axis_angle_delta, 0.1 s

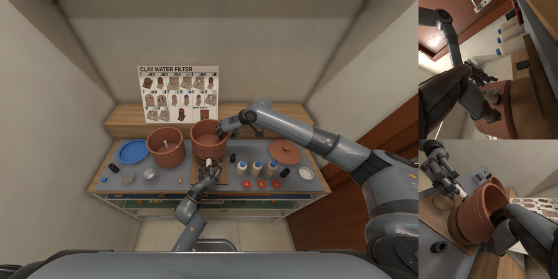R 587 -88 191, 26 0 -97, 0 100 0, 36, tips 17 20 123, 26 73 125, 6 74 124, -15 73 121. L 458 0 126, 100 0 0, 0 87 -49, 75, tips 17 -1 123, 28 -92 125, 6 -93 124, -13 -40 67. Base. Head 0 50. Camera 127 -1 710, 64 0 -77, 0 -100 0

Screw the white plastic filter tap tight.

right position: 0.0 0.1 0.0; gripper: 3.7; thumb: 0.0 0.0 0.0; index: 0.0 0.0 0.0; middle: 0.0 0.1 0.0; ring: 0.0 0.0 0.0
left position: 0.0 0.0 0.0; rotation: -0.98 0.07 0.19 0.7; gripper: 7.5; thumb: 0.0 0.0 0.0; index: 0.0 0.0 0.0; middle: 0.0 0.0 0.0; ring: 0.0 0.0 0.0
base: 0.0 0.0 0.0
head: 0.2 0.0
